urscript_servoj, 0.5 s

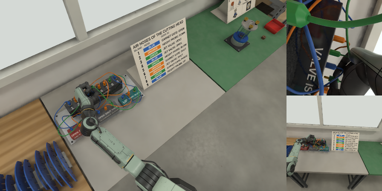R joints -20 41 55 -67 -41 -3, 907 117 125, 55 -77 -33, 83 53 16, 1, tips 23 42 129, 24 69 131, 8 54 76, -13 51 68. Torso joints 614. Base. Camera 384 187 948, 36 -30 -88, -52 -85 7
servoj([-0.3530, 0.7189, 0.9666, -1.1670, -0.7129, -0.0515])
rq_move(254)
set_thumb([0.023, 0.042, 0.129])
set_index([0.024, 0.069, 0.131])
set_middle([0.008, 0.054, 0.076])
set_ring([-0.013, 0.051, 0.068])
set_torso([0.614])
set_base([0.000, 0.000, 0.0000])

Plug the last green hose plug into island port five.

servoj([-0.3518, 0.7281, 0.9026, -1.2279, -0.6937, 0.0222])
rq_move(255)
set_thumb([0.023, 0.054, 0.123])
set_index([0.026, 0.057, 0.125])
set_middle([0.008, 0.054, 0.075])
set_ring([-0.013, 0.052, 0.067])
set_base([0.000, 0.000, 0.0001])
